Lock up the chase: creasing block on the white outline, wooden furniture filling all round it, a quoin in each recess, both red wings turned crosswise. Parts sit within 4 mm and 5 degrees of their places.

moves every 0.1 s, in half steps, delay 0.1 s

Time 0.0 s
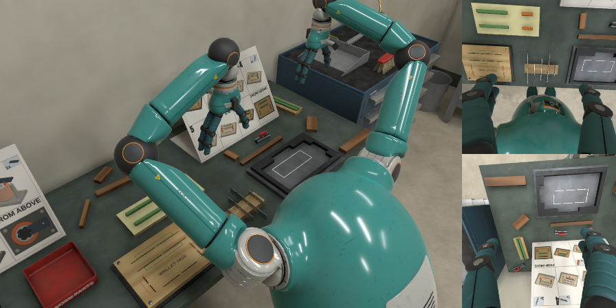C541 R569655536500600500427500432126t500425646i512574647m488574647e627623496 L497656450500600500573500568126t500575645i512426647m488426647e450633404

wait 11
R505500505
R513500510500504502500
R520502515502506504500
R528502520502508504500e522510499
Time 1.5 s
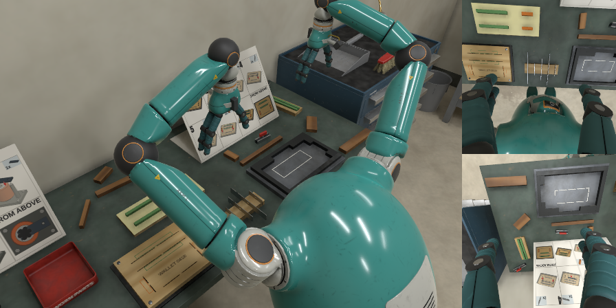C541 R572655538498600500425499434126t500425646i512574647m488574647e629624496 L497656450500600500573500568126t500575645i512426647m488426647e450633404

R535504524501508506500e524512499
R541508529501510508500e530518502
R544514532501512508500e534526504
R546518534499512508500e531530508
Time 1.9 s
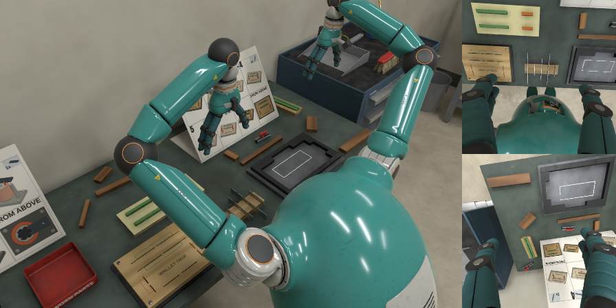C541 R579656543493600501421496439126t500425646i512574647m488574647e633627496 L497656450500600500573500568126t500575645i512426647m488426647e450633404

R548526536499510508500e531534510
R546534538499510508500e531538512
R540542537497510508500e526544517
R534550538495508507500e522548521
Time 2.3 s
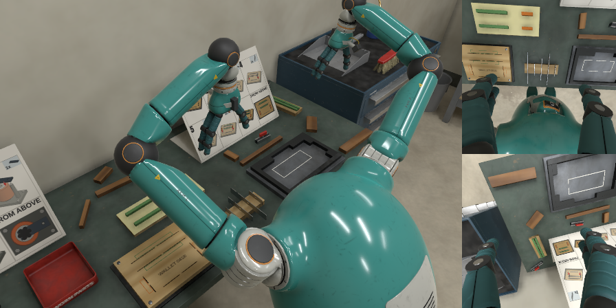C541 R589663551487599501417489446126t500425646i512574647m488574647e641635499 L497656450500600500573500568126t500575645i512426647m488426647e450633404

R524556537493506505500e513548524
R512560534493504505500e507550527
R500564530494500503500e498552530
R486564529494498503500e488550533
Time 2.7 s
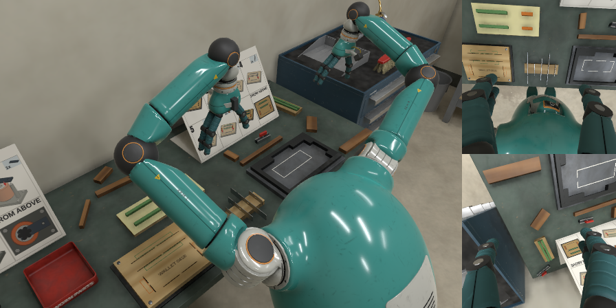C541 R593677560481598496416482449126t500425646i512574647m488574647e644648506 L497656450500600500573500568126t500575645i512426647m488426647e450633404

R475564527494496501500e480546536
R463560524496492500500e474538533
R453554518498490498500e465536536
R446546516498488496500e457528535
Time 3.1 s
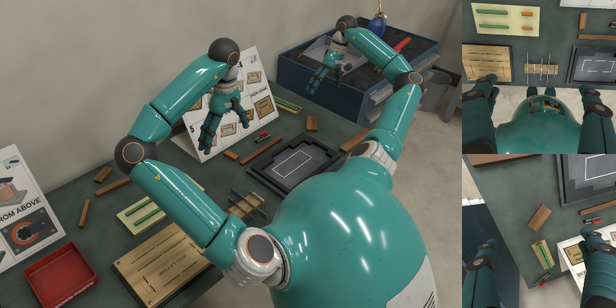C541 R585690565482598491418480446126t500425646i512574647m488574647e638658513 L497656450500600500573500568126t500575645i512426647m488426647e450633404

R440540513501486494500e456520529
R436532510503486492500e450512528
R439524507505486493500e450510526
R439514505507486493500e453504520
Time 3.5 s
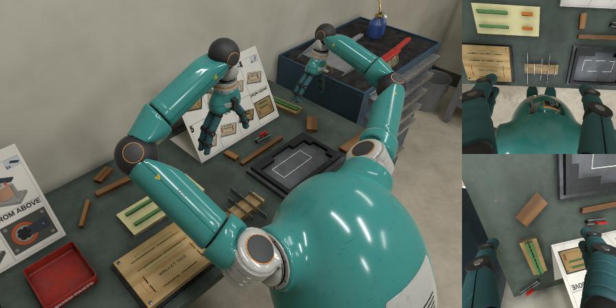C541 R572698567488599491424485437126t500425646i512574647m488574647e627661520 L497656451500600500573500568126t500575645i512426647m488426647e450633404

R443510503507486491500e454498517
R447504504507488493500e456490513
R453500502507488493500e461490509
R462498501507490493500e465490508
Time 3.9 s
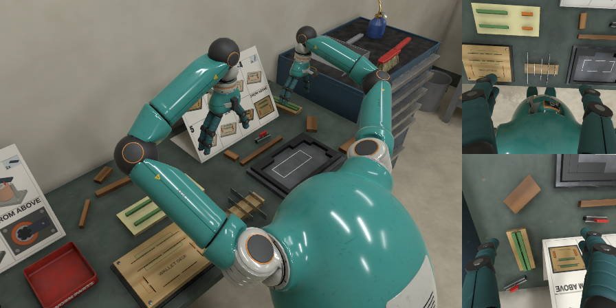C541 R560699568495600495430493429126t500425646i512574647m488574647e617660523 L497656451500600500573500568126t500575645i512426647m488426647e450633404

R468496500507492493500e469490506
R474494499507494495500e477488503
R480496500504494497500
R488498501504496498500
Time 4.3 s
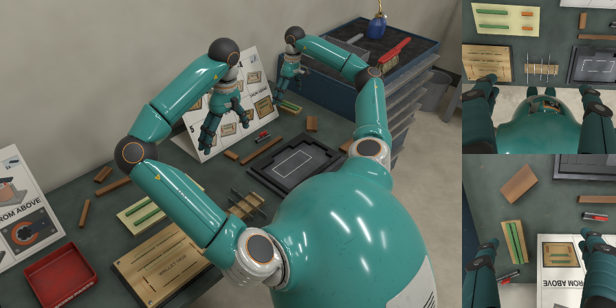C541 R554698568500600499434499425126t500425646i512574647m488574647e612658524 L497656450500600500573500568126t500575645i512426647m488426647e450633404

hold
hold
R500498500t500501500i500499500m500499500 L498502498
Rt500509500i500491500m500491500 L483510488e485502476
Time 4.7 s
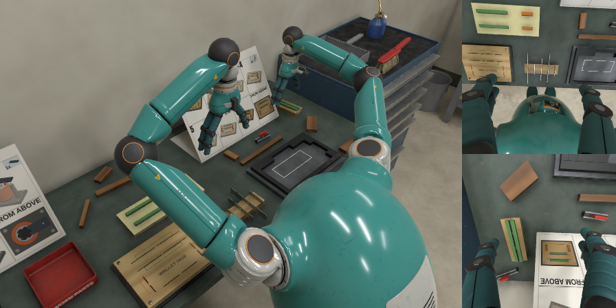C541 R554698568500600500434500425126t500425646i512573647m488573647e611658524 L497656450500600500573500568126t500575645i512426647m488426647e450633404

Rt500512500i500488500m500488500 L463522475e474496448
Rt500511499i500489499m500489499 L439538458e463494411
Rt500508499i500490499m500490499 L422550444e460492380
Rt500506500i500489500m500489500 L413556437e462508379
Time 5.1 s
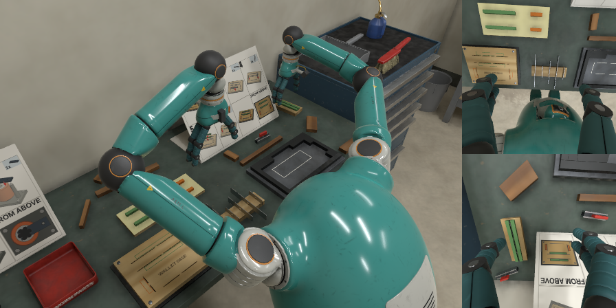C541 R554698568500600500434500425102t500439645i512559647m488559647e611658524 L485664442500600500573500568126t500575645i512426647m488426647e443632386

R502502502t500506500i500488500m500488500 L407558436e463532391
R506514521t500506500i500487499m500487499 L405558438e468546397
R513528544500498500500t500507500i500488494m500488494 L407556438e478546399
R520548567500496500500t500508500i500494497m500494497 L411554437e490540402
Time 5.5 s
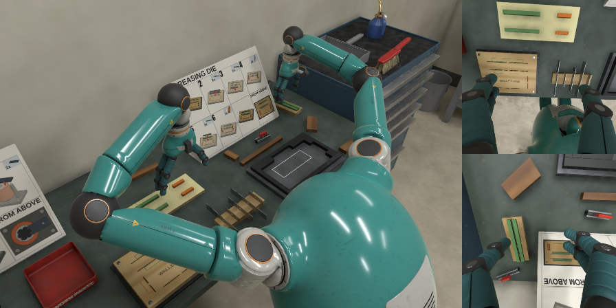C541 R555701573500600500435500424079t500447646i512543645m488543645e610659524 L464677428500600500573500568126t500575645i512426647m488426647e436641362

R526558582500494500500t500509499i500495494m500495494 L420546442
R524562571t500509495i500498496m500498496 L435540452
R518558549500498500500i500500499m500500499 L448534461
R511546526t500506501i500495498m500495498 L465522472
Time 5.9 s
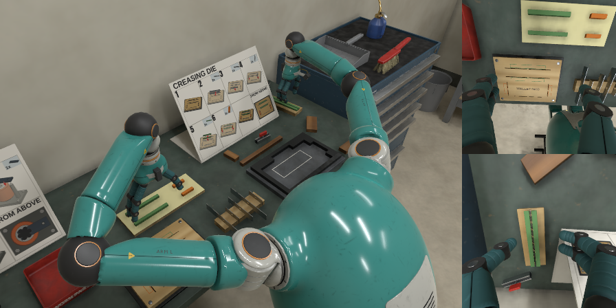C541 R560714587500600499437499423064t500458642i512538640m488538640e602665526 L449686417500600500573500568126t500575645i512426647m488426647e437647346

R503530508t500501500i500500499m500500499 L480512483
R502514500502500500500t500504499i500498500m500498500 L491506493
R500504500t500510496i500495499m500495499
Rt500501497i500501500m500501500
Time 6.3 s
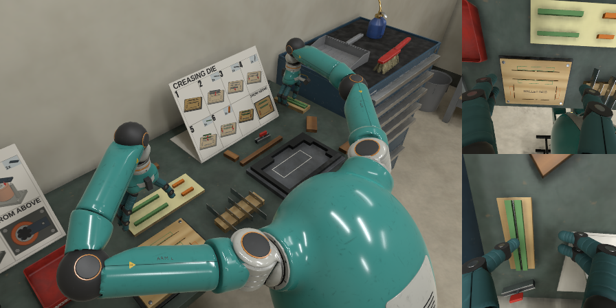C541 R561718588500600499437499422058t500462642i512536639m488536639e602667526 L446688415500600500573500568126t500575645i512426647m488426647e437648343

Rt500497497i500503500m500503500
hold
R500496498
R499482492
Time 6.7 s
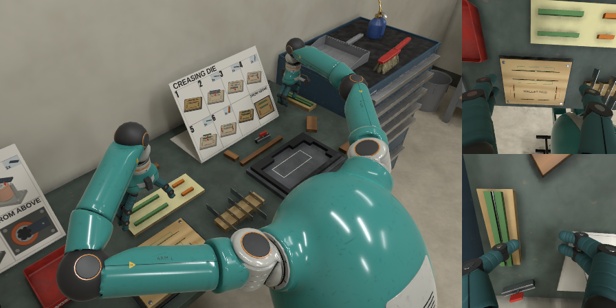C541 R561717588500600500437499422060t500461638i512538639m488538639e602667526 L446688415500600500573500568126t500575645i512426647m488426647e437648343

R498466480
R496462449
R495468423500502500500
R500480421
